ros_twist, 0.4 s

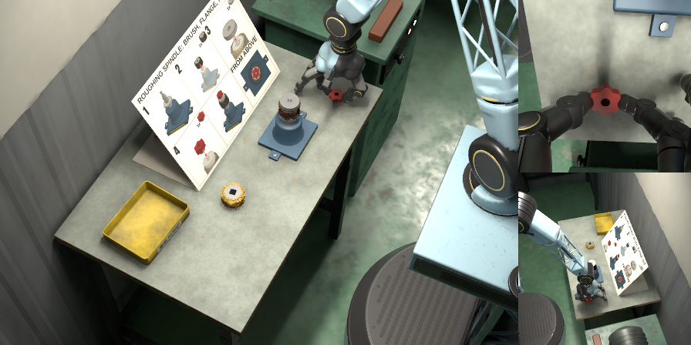R 506 -206 35, 0 0 -100, 100 -5 0, 26, tips 0 -25 175, 30 95 176, 0 24 178, -30 95 176. Camera 135 1018 1656, 23 -48 -85, -90 -43 0

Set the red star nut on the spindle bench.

twist: {linear: {x: 0.000, y: -0.001, z: -0.015}, angular: {x: 0.00, y: 0.00, z: 0.00}}
gripper: {position: 0.011}
thumb: {thumb_x: 0.000, thumb_y: 0.000, thumb_z: 0.000}
index: {index_x: 0.000, index_y: 0.000, index_z: 0.000}
middle: {middle_x: 0.000, middle_y: 0.000, middle_z: 0.000}
ring: {ring_x: 0.000, ring_y: 0.000, ring_z: 0.000}
